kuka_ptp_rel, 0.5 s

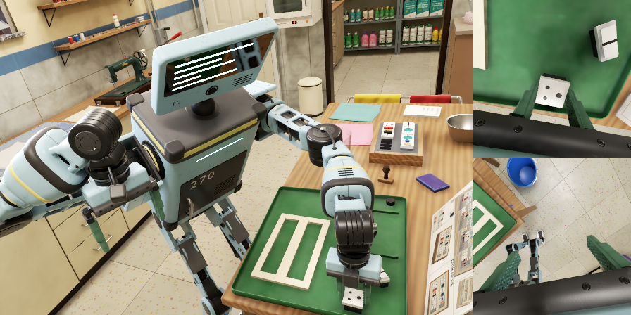R joints 163 68 -95 111 -60 116 -130, 380 -359 337, 0 0 -100, 0 -100 0, 110. L joints 118 -4 -97 42 93 -84 -17, 633 -2 38, 0 1 -100, 90 45 1, 44. Torso joints 366. Base. Camera 972 -484 757, -73 49 -48, 62 77 -16

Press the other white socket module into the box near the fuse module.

R: PTP_REL {A1 0.02, A2 0.02, A3 0.01, A4 0.06, A5 0.03, A6 0.00, A7 0.05}
L: PTP_REL {A1 2.13, A2 0.58, A3 1.04, A4 1.20, A5 0.73, A6 -2.03, A7 0.52}
L: GRIP(33.8)
